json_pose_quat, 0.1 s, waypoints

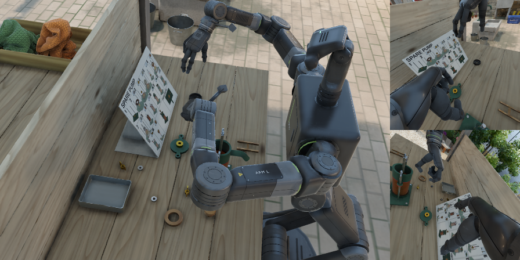R 450 -305 1104, 4 7 -100, 53 85 9, 96, tips 15 -12 123, 24 103 125, 7 106 125, -10 40 66, -21 39 60. L 389 -86 1032, -31 -37 -88, -78 63 1, 25, tips 17 -19 107, 17 -75 107, 6 -44 74, -10 -41 65, -21 -39 60. Base. Camera 318 943 2000, 6 -70 -71, -99 -15 6
{"right": {"position": [0.450, -0.305, 1.104], "rotation": [0.011, 0.275, 0.961, 0.042], "gripper": 0.096, "thumb": [0.015, -0.012, 0.123], "index": [0.024, 0.103, 0.125], "middle": [0.007, 0.106, 0.125], "ring": [-0.010, 0.040, 0.066], "little": [-0.021, 0.039, 0.060]}, "left": {"position": [0.389, -0.086, 1.032], "rotation": [0.224, 0.419, -0.874, 0.102], "gripper": 0.025, "thumb": [0.017, -0.019, 0.107], "index": [0.017, -0.075, 0.107], "middle": [0.006, -0.044, 0.074], "ring": [-0.010, -0.041, 0.065], "little": [-0.021, -0.039, 0.060]}, "base": [0.000, 0.000, 0.000]}

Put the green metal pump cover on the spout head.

{"right": {"position": [0.449, -0.305, 1.105], "rotation": [0.010, 0.277, 0.960, 0.045], "index": [0.023, 0.105, 0.124], "middle": [0.006, 0.106, 0.126], "ring": [-0.010, 0.041, 0.065], "little": [-0.021, 0.040, 0.059]}, "left": {"position": [0.435, -0.128, 0.958], "rotation": [0.244, 0.404, -0.875, 0.110], "thumb": [0.016, -0.019, 0.107], "ring": [-0.010, -0.040, 0.065]}}
